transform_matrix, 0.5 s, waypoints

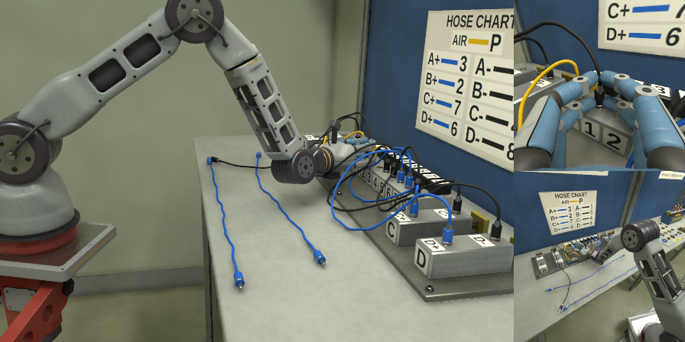R 686 -678 87, 76 -65 -1, -65 -76 5, 1, tips 18 -8 148, 18 9 148, -18 12 145, -18 -13 146. Base. Camera -469 -620 402, 93 18 -32, 19 -98 0
matrix: 0.045 -0.645 0.763 0.686 0.031 -0.762 -0.646 -0.678 0.999 0.053 -0.014 0.087; gripper: 0.001; thumb: 0.018 -0.008 0.148; index: 0.018 0.009 0.148; middle: -0.018 0.012 0.145; ring: -0.018 -0.013 0.146
base: 0.000 0.000 0.000

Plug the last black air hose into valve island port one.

matrix: 0.041 -0.643 0.765 0.679 0.021 -0.765 -0.644 -0.672 0.999 0.043 -0.017 0.090; gripper: 0.019; thumb: 0.018 -0.018 0.147; index: 0.018 0.019 0.147; middle: -0.018 0.018 0.147; ring: -0.018 -0.018 0.147
